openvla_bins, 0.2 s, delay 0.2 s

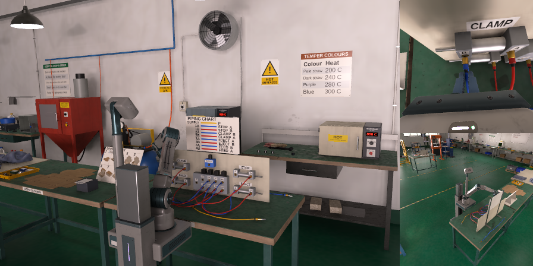R -229 259 2430, 28 78 56, 87 5 -50, 9. Base. Camera 1625, -3 -99 -16

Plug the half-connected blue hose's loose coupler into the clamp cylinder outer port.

130 127 131 127 128 128 22 128 128 128
